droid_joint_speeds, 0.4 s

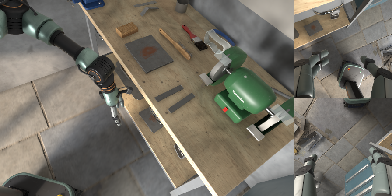R joints 53 0 55 0 -108 -90, 656 -237 205, 0 0 -100, 0 100 0, 126, tips 0 -75 146, 12 74 147, -12 74 147. L joints -20 82 105 -101 55 -59, 445 477 155, 27 -12 -95, 27 -94 19, 80, tips 0 53 146, 12 -44 147, -12 -44 147. Torso joints 734. Camera 581 130 870, -5 53 -84, 97 23 9

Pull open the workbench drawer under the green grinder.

[0.00, 0.00, 0.00, 0.00, 0.00, 0.00, 0.00, 0.000, 0.000, 0.000, 0.000, 0.000, 0.000, 0.000, 0.000, 0.000, -0.08, -0.32, -0.17, -0.17, -0.58, 0.23, 0.57, 0.000, -0.027, 0.000, 0.000, 0.018, 0.000, 0.000, 0.018, 0.000, 0.000]
